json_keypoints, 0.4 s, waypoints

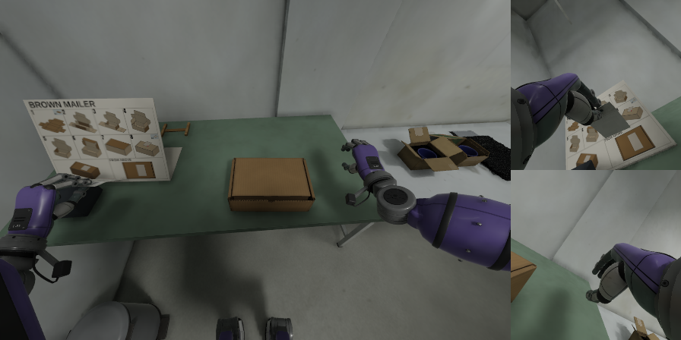R 530 -302 957, 71 0 -71, 71 -1 71, 36, tips 15 21 124, 21 73 126, 4 72 126, -13 74 122. L 378 438 1011, 86 4 -51, -51 -3 -86, 0, tips 15 -41 123, 24 -52 125, 6 -53 125, -10 -43 56. Base. Head 0 51. Camera 135 0 1370, 63 0 -77, 0 -100 0
{"right": {"points": [444.8, -301.7, 1041.6, 509.8, -301.5, 936.9, 549.5, -301.8, 976.6], "thumb": [14.5, 21.2, 124.5], "index": [20.5, 72.5, 125.6], "middle": [4.2, 72.3, 125.7], "ring": [-12.9, 73.6, 121.8]}, "left": {"points": [274.9, 433.4, 1071.6, 373.1, 438.0, 1002.0, 383.2, 438.6, 1019.3], "thumb": [14.8, -41.5, 123.3], "index": [23.9, -51.6, 125.4], "middle": [6.0, -53.0, 124.5], "ring": [-10.1, -42.7, 55.9]}, "base": [0.0, 0.0, 0.000], "head": [0.000, 0.884]}

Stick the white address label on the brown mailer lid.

{"right": {"points": [444.5, -301.6, 1041.3, 509.4, -301.3, 936.5, 549.4, -301.6, 976.4], "thumb": [14.5, 20.9, 124.5], "index": [20.5, 72.7, 125.6], "ring": [-12.9, 74.2, 121.8]}, "left": {"points": [300.4, 337.4, 1070.4, 400.0, 340.8, 1002.8, 409.8, 341.2, 1020.2], "thumb": [16.0, -51.7, 119.9], "index": [21.7, -44.9, 122.3], "middle": [5.6, -47.3, 121.6], "ring": [-10.0, -42.7, 55.8]}, "base": [0.1, 0.1, 0.000]}
